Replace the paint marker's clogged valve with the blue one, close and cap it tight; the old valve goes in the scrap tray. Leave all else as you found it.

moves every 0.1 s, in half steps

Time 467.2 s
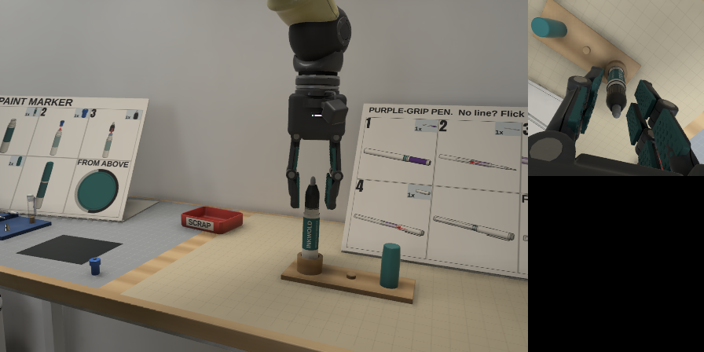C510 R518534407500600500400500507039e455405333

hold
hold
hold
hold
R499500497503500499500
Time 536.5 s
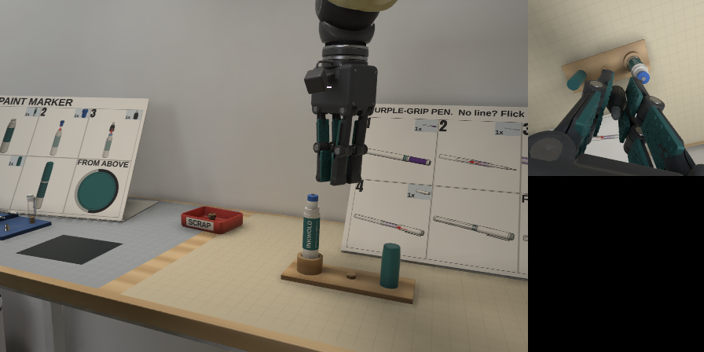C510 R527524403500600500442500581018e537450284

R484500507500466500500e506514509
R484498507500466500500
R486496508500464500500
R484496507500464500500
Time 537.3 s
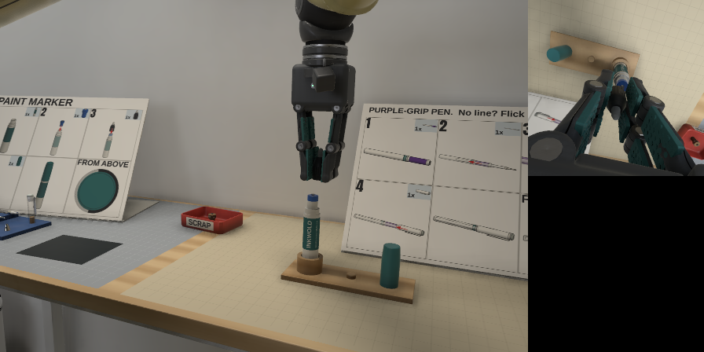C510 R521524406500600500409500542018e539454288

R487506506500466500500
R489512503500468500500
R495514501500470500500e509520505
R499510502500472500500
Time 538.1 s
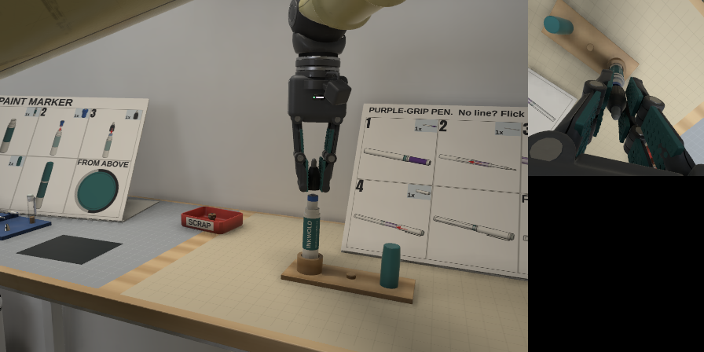C510 R518528407500600500400500501018e541459289

R500502500500492500500
R501500498500496500500
hold
hold
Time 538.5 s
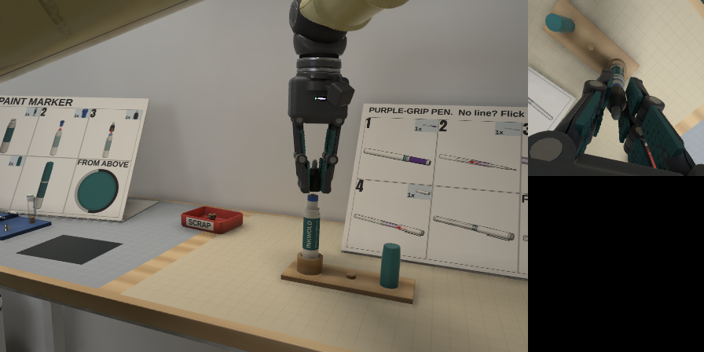C510 R519528406500600500400500498018e541460289

hold
R498502503
R498506503
R499508502
R500508500
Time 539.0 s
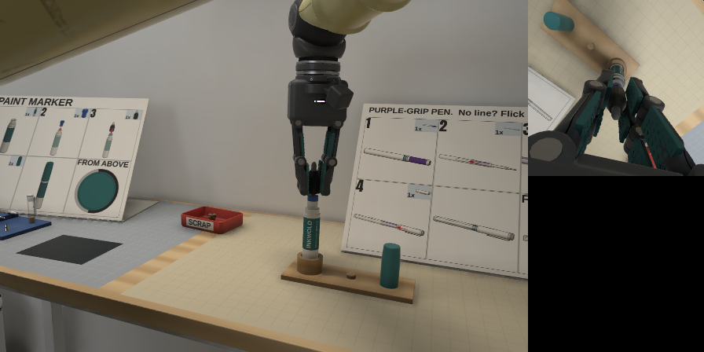C510 R518529407500600500400500498018e541460289

R498510499
R498510499
R500510500e504512500
R502510501
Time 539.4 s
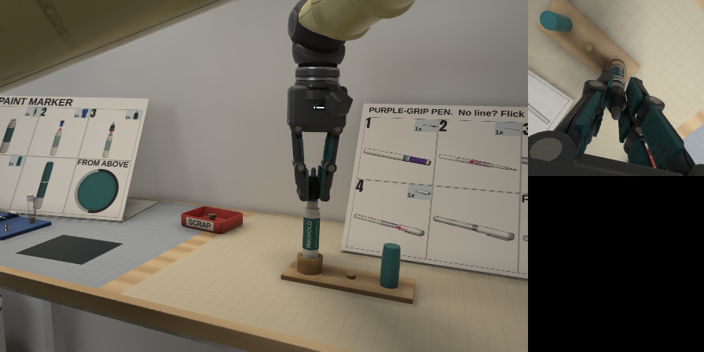C510 R518531407500600500400500498018e542461289

R500510500
R498508499
hold
R500504500
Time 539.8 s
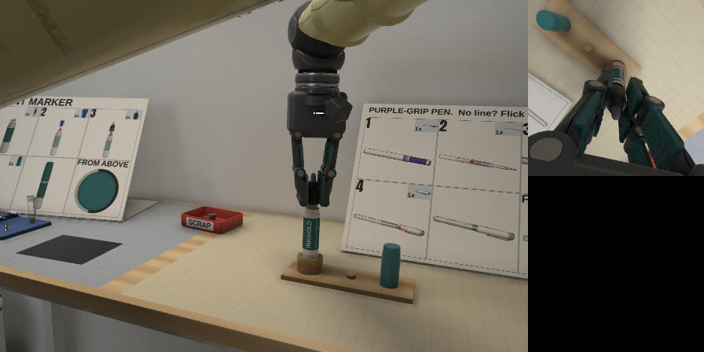C510 R518533407500600500400500498018e542462289

hold
hold
hold
R501502503
R499504502
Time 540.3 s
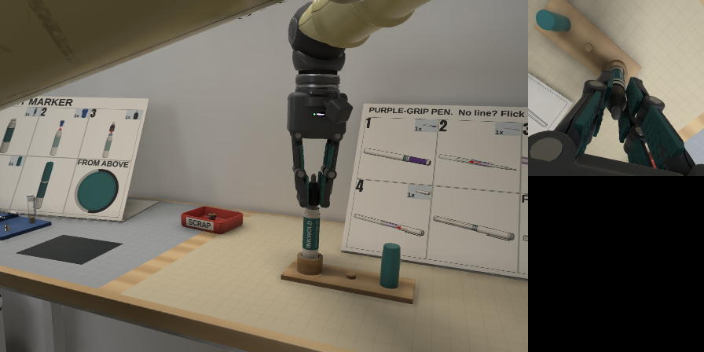C510 R518534407500600500400500498018e542463290

R499504502500502500500
R499504502500520500500
R499504502500546500500
R500504500500572500500e493482500
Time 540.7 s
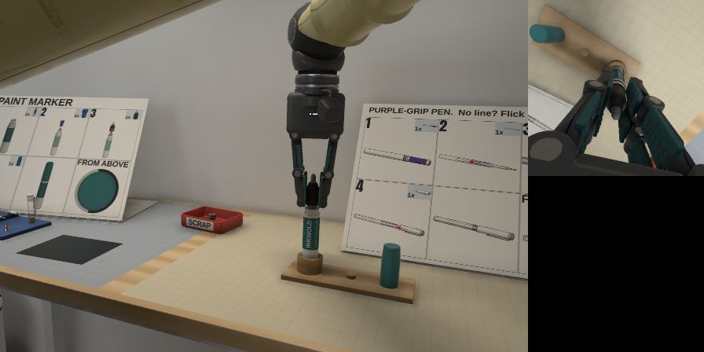C510 R518534407500600500402500522018e541460290

R500504500502592501500
R500504500502602501500e486470501
R497506501500604500500
R499506502500604500500e478464505
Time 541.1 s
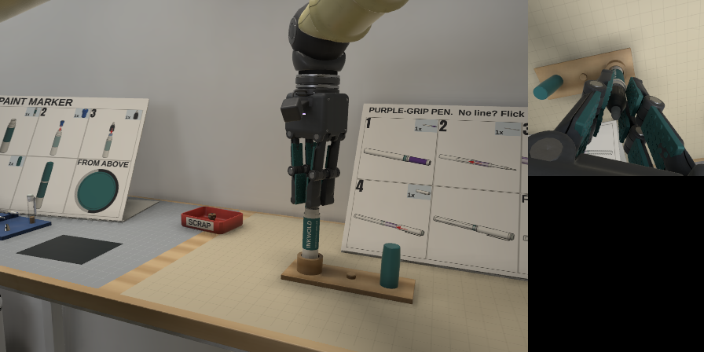C510 R518534407500600500445500583018e538453290

R500506500500604500500e479466504
R500506500500602500500
R499506502500602500500e476462509
R499506502500604500500
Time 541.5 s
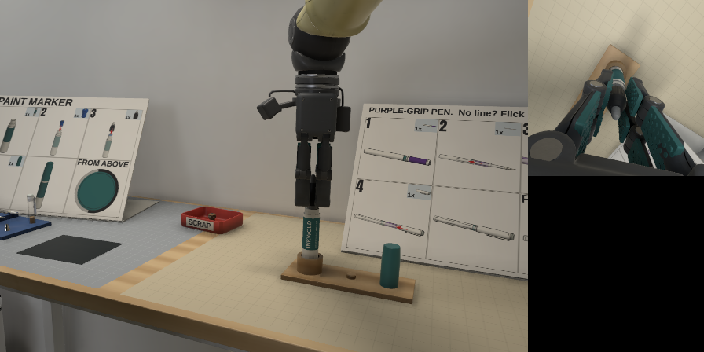C510 R518534407500600500510500600018e533445292

R500506500500604500500e470460510
R500506500500604500500
R499506502500604500500e465456516
R499506502500604500500
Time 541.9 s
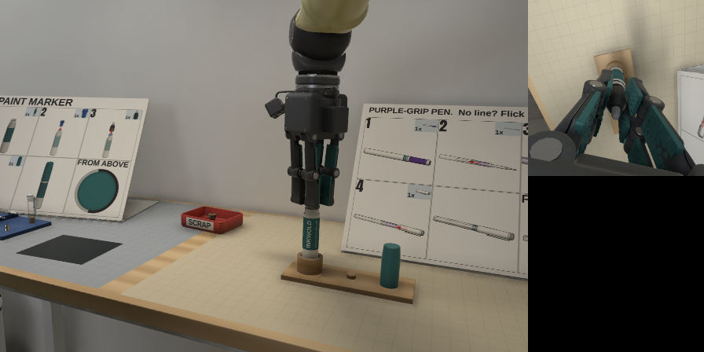C510 R518534407500600500578500563018e525436294

R502506501500600500500e461458518
R500506500500582500500
R500506500500558500500
R500506500500532500500
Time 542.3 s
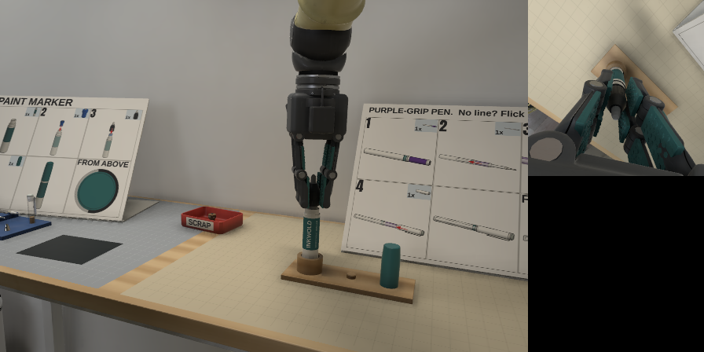C510 R518534407500600500600500505018e518427297

hold
hold
R500506500500522500500e493496503
R500506500500548500500
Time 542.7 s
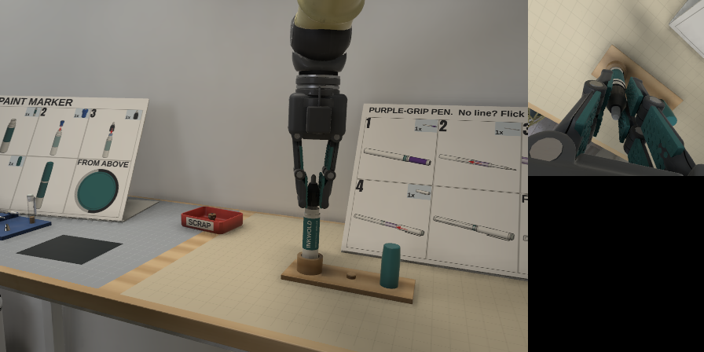C510 R518534407500600500600500491018e516426297

R498506499500574500500e463468519
R498506499498594499500
R498506499498604499500e441458532
R500506500500604500500
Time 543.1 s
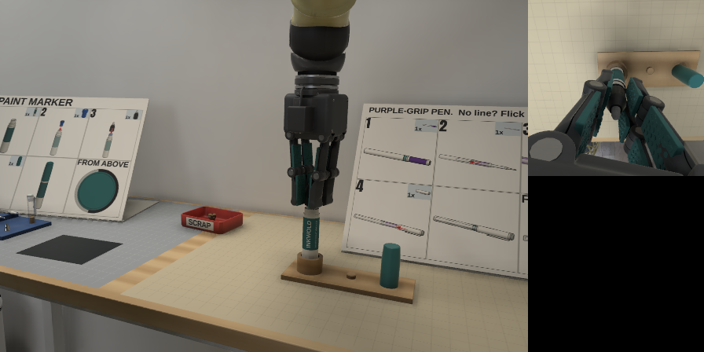C510 R518534407500600500570500428018e506418302

R500508500500604500500
R498508499500606500500e429464544
R497508501500606500500
R498508499500604500500
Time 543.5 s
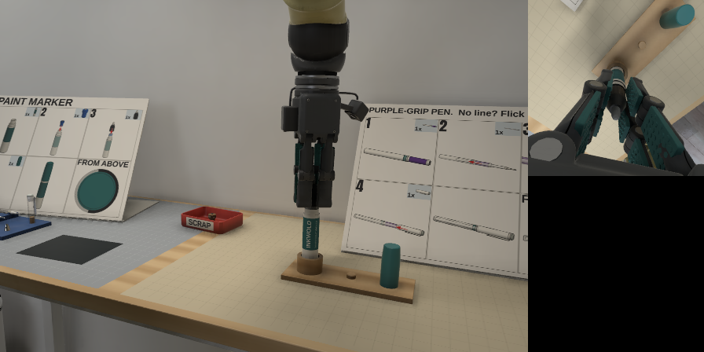C510 R518534407500600500498500400018e490409311

R500508500499604502500e426480549
R500508500499604502500e429484548
R500508500500606500500e424488552
R498508499498606499500
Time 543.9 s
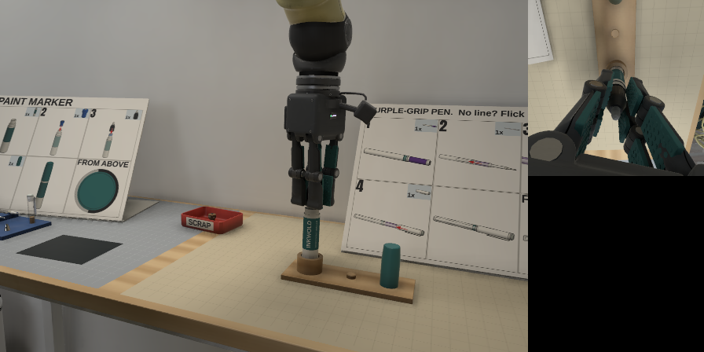C510 R518534407500600501427500432018e474405321

R498508499498604499500e421498557
R500508500500604500500
R500508500500600500500e433506553
R499508502498594499500e465506530
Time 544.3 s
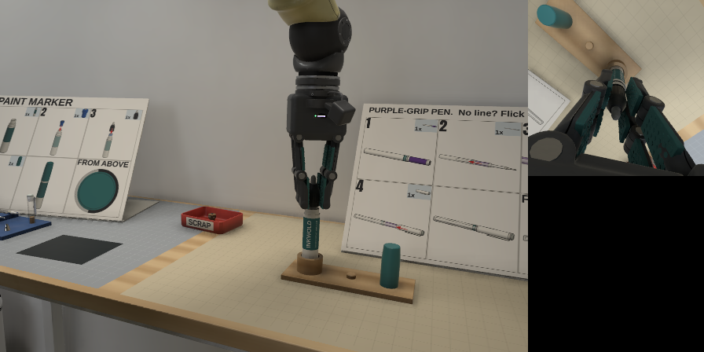C510 R518534407500600500400500501018e458405331

R499508502498580499500e494504510
R500508500500562500500e500502504
R500508500502538501500
R499506502500516500500
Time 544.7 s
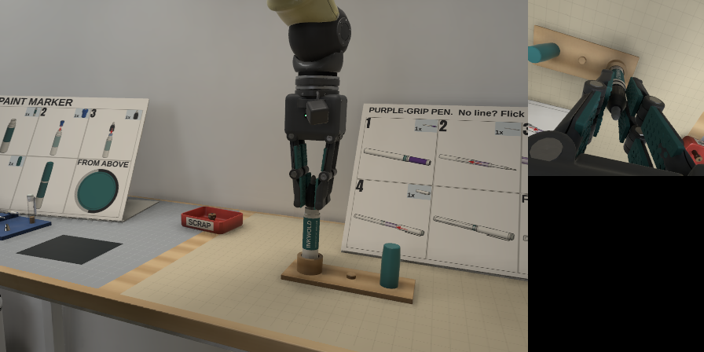C510 R518534407500600500408500539018e456405333

hold
hold
hold
R500504500500500500522
hold
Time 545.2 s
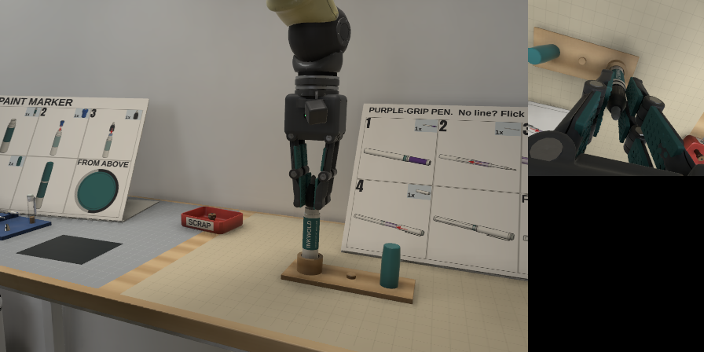C510 R518534407500600500408500540018e455405333

hold
hold
R497498501500496500500
R499498502500478500500e522498483
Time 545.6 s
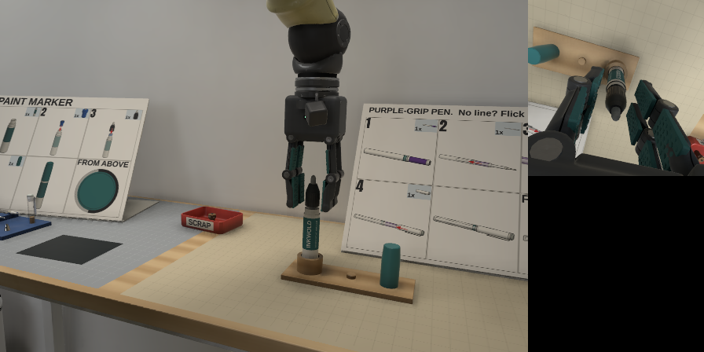C510 R518535407500600500408500539040e456405333

R500500500500454500500
R501500498500428500500
R497500501500408500500e573500453
R497500501500398500500
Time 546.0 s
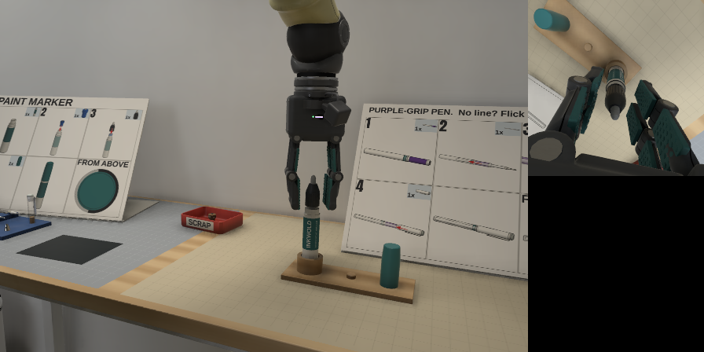C510 R518535407501600500401501488040e467405325

R501500498499396502500
R500500500499398502500e581516451
R499500502500398500500
R499502497500396500500e577524453
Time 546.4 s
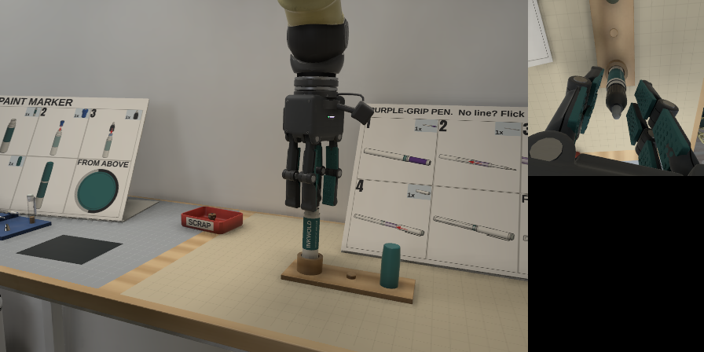C510 R518535407500600500439500421040e484408315

R498500499500396500500
R500500500499398502500e575534457
R499500502499398502500
R500500500500398500500e571542463
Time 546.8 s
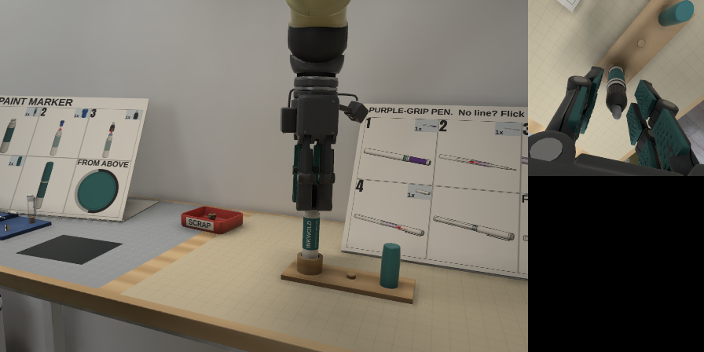C510 R518535407500600500514500401040e500415305

R500500500500398500500
R500500500499396502500
R500502500499396502500e561550472
R500502500500398500500
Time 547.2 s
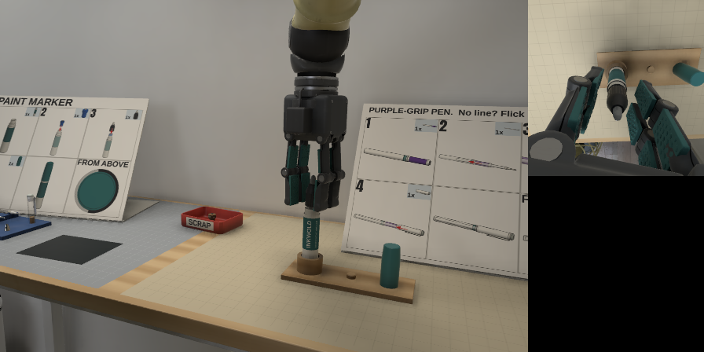C510 R518535407500600499581500441040e514425299

R500500500500398500500e551548477
R497500501500396500500
R500502500500396500500e545548483
R500500500500398500500
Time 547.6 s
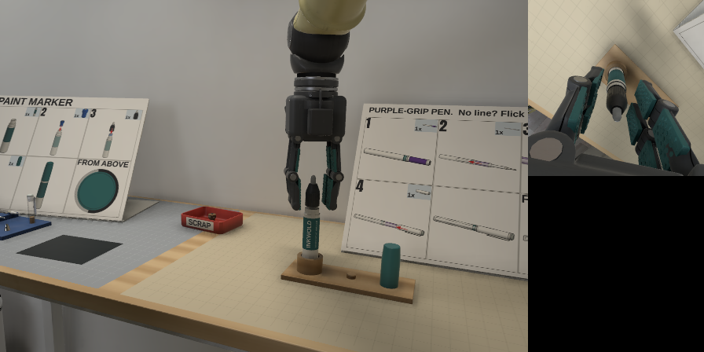C510 R518535407501600500599499517040e525435294

R500498500499398502500e537548485
R500498500500396500500
R502500501500396500500e532546489
R499500502500396500500
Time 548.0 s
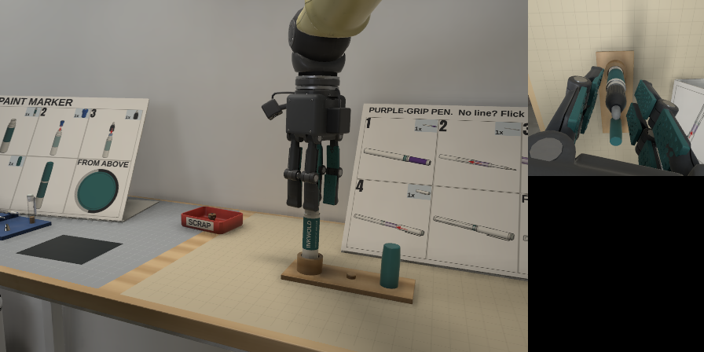C510 R518534407500600500557500582040e532445291

R497502501500396500500e526542495
R497500501500398500500
R498500499500398500500e523540497
R500500500500396500500
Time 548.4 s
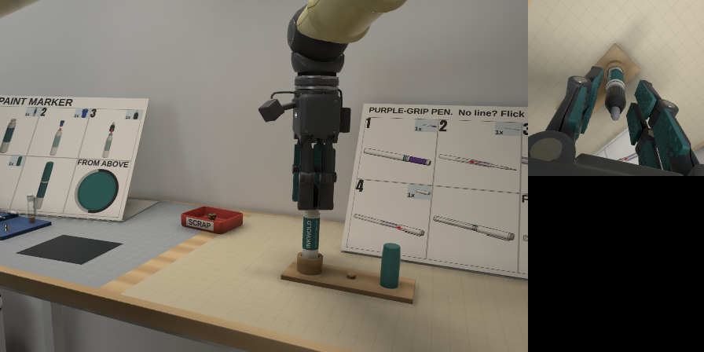C510 R518534407500600500482500598040e538454290

R501500498500396500500e520538498
R500500500500396500500
R499500502500396500500e516536500
R499500502498398499500
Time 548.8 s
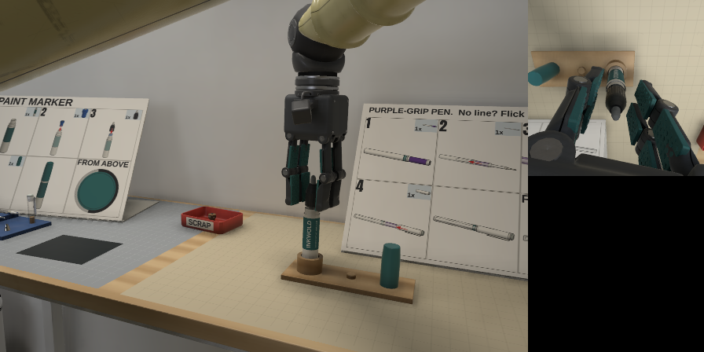C510 R518534407500600500423500563040e542462290

R500500500498402499500e513534501
R497500501500418500500
R499502502500442500500
R500500500500470500500
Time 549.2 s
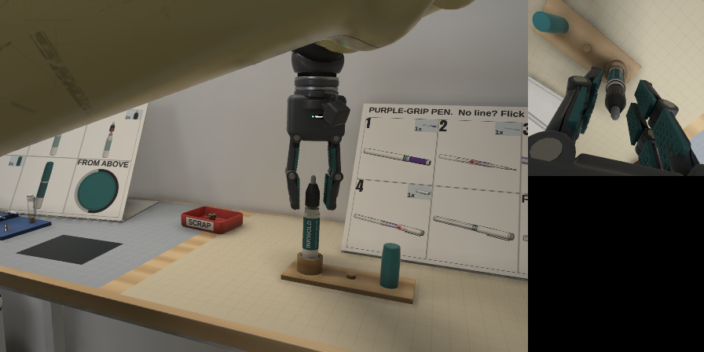C510 R518535407500600500400500497040e544467290

R497500501500490500500
hold
hold
R500496500500500500491
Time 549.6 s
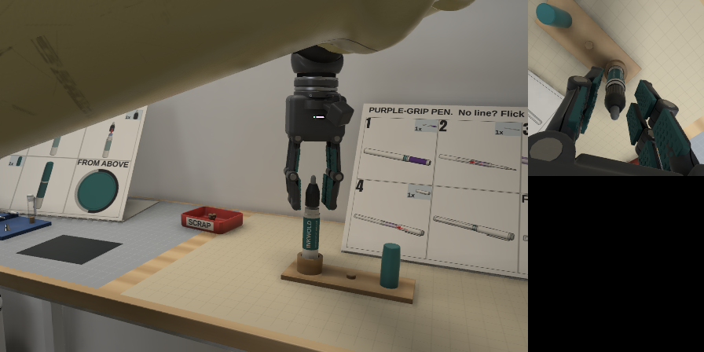C510 R518535407500600500400500492040e544467290

R501496498500500500460
hold
R500498500
hold
hold
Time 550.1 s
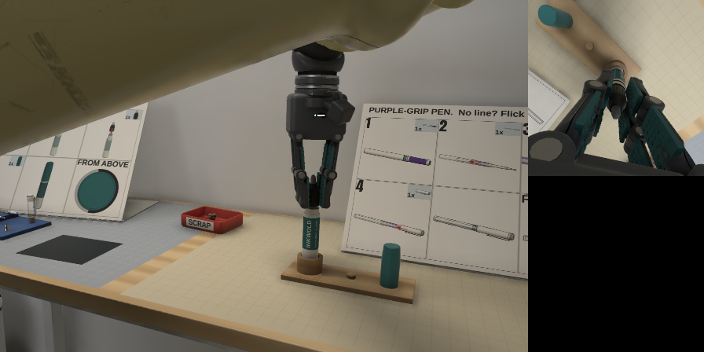C510 R518534407500600500400500492018e544467289

R500502500
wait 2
R500502500500504500500
R500502500500522500500e502500501
R500502500500546500500
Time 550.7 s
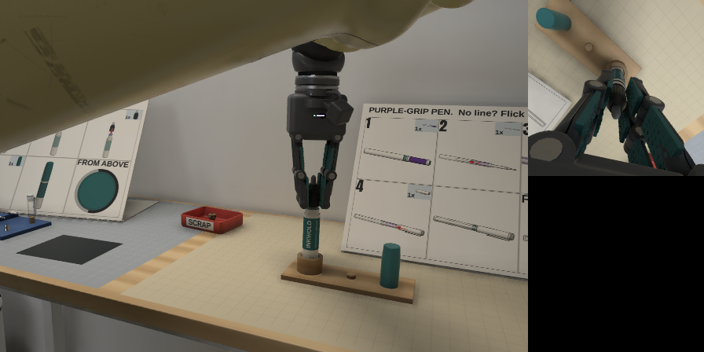C510 R518534407500600500400500500018e544467289

R499502502500574500500e492482502
R499502502500594500500
R499502502500602500500e486470501
R500502500500604500500
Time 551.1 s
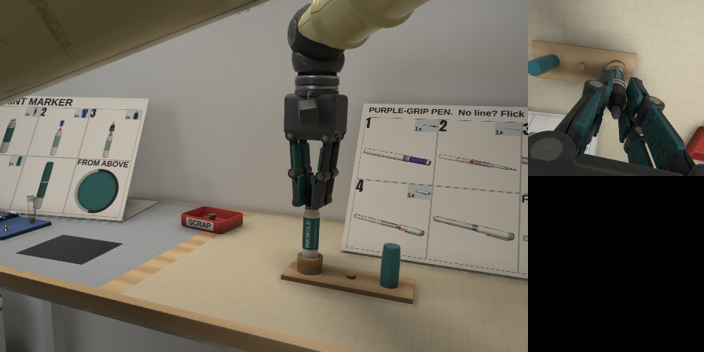C510 R518534407500600500421500561018e541461290

R500504500500604500500e486468501
R500504500500604500500
R500504500500604500500e482466503
R499504502500604500500
